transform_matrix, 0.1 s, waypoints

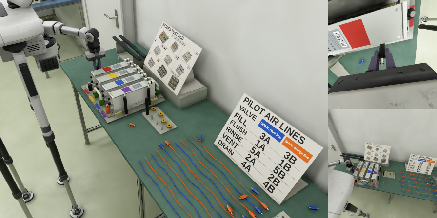R 533 93 116, 1 1 -100, -100 -1 -1, 17. Base. Camera 53 -1466 1082, 41 65 -64, 85 -53 1
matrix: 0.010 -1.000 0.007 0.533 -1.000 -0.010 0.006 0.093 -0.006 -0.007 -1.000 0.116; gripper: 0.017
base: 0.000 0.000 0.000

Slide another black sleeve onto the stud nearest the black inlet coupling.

matrix: 0.020 -1.000 0.002 0.533 -1.000 -0.020 0.001 0.093 -0.001 -0.002 -1.000 0.114; gripper: 0.000
